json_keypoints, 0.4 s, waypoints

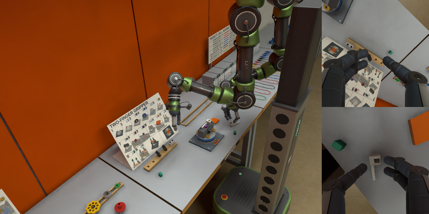R 210 -26 856, 0 0 -100, 94 -34 0, 31, tips 0 -24 146, 12 24 147, -12 23 146. L 304 439 1081, 0 0 -100, -50 87 0, 27, tips 0 23 146, 12 -21 147, -12 -22 146. Base. Camera -340 1220 1883, 57 -61 -56, -77 -63 -10
{"right": {"points": [210.2, -25.9, 975.5, 186.0, -17.6, 855.6, 233.6, -34.7, 855.5], "thumb": [0.0, -24.2, 145.5], "index": [11.5, 23.9, 147.0], "middle": [-11.5, 23.1, 146.4]}, "left": {"points": [303.5, 439.5, 1200.8, 291.9, 459.5, 1080.7, 315.4, 418.8, 1080.9], "thumb": [0.0, 22.6, 145.7], "index": [11.5, -21.4, 146.5], "middle": [-11.5, -21.7, 146.3]}, "base": [0.0, 0.0, 0.000]}

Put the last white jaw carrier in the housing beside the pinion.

{"right": {"points": [209.5, -26.1, 945.8, 180.9, -16.2, 825.9, 237.2, -36.4, 825.7], "thumb": [0.0, -29.2, 145.5], "index": [11.5, 27.9, 147.0], "middle": [-11.5, 28.0, 146.4]}, "left": {"points": [303.3, 439.2, 1200.9, 291.9, 459.1, 1080.8, 315.1, 418.7, 1081.0], "thumb": [0.0, 22.1, 145.6], "index": [11.5, -20.6, 146.4], "middle": [-11.5, -21.8, 146.2]}, "base": [0.0, -0.1, 0.000]}
